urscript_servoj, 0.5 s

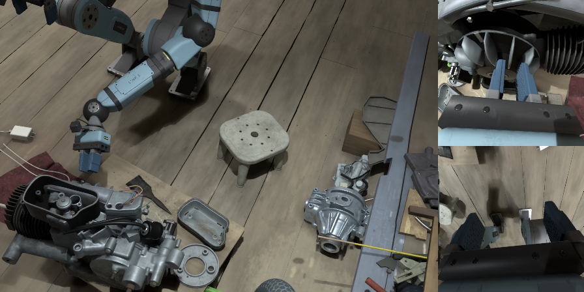R joints 67 32 -83 113 -110 93 -100, 479 -99 619, 0 0 -100, 0 -100 0, 94. L joints 26 6 -41 54 -49 -48 64, 724 191 339, 84 33 -43, 14 -90 -42, 20. Torso joints 5. Camera 1377 787 1451, -62 -20 -76, -39 92 7
servoj([1.1672, 0.5541, -1.4461, 1.9765, -1.9209, 1.6193, -1.7492]) # right
rq_move(0) # right
servoj([0.4574, 0.1000, -0.7216, 0.9442, -0.8602, -0.8407, 1.1180]) # left
rq_move(201) # left
set_torso([0.005])

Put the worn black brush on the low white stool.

servoj([0.4143, 0.1574, -0.7455, 1.0696, -0.7273, -0.8280, 0.8870]) # left
